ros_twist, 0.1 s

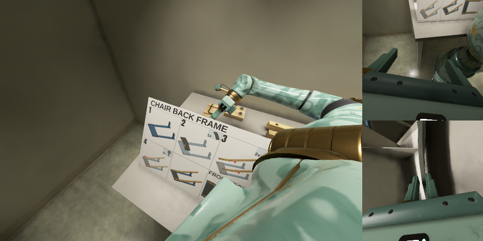R 364 -406 118, 16 74 -65, 33 -66 -67, 16. L 368 251 172, 11 -79 -61, -99 -6 -11, 110. Base. Head -40 46. Camera 152 -52 516, 53 -45 -72, -64 -77 0

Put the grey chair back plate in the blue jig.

right_twist: {linear: {x: 0.005, y: 0.025, z: -0.023}, angular: {x: 0.00, y: 0.00, z: 0.00}}
right_gripper: {position: 0.016}
left_twist: {linear: {x: 0.000, y: 0.000, z: 0.000}, angular: {x: 0.00, y: 0.00, z: 0.00}}
left_gripper: {position: 0.110}
cmd_vel: {linear: {x: 0.000, y: 0.000}, angular: {z: 0.00}}
head: {pan: 0.00, tilt: 0.00}
